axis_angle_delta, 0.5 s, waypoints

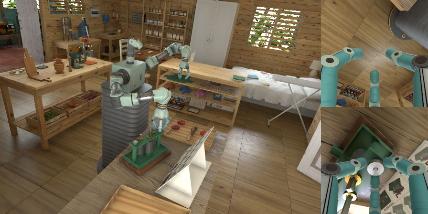R 510 -416 182, 1 0 -100, 100 -9 1, 33, tips 0 -24 146, 22 13 147, -20 13 146. L 409 276 329, 0 0 -100, -39 -92 0, 46, tips 0 31 146, 27 -15 147, -27 -15 147. Base. Camera 931 -1540 910, -32 84 -43, 91 40 10

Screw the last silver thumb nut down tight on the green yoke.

right position: 0.1 0.2 0.2; rotation: 0.00 0.00 1.00 25.1; gripper: 3.5; thumb: 0.0 -0.2 0.1; index: 0.1 -0.1 0.0; middle: -0.3 0.1 0.0
left position: 0.0 0.0 0.0; rotation: 0.43 -0.67 -0.60 0.3; gripper: 4.6; thumb: 0.0 0.0 0.0; index: 0.0 -0.1 0.0; middle: 0.0 0.0 0.0
base: 0.0 0.0 0.0
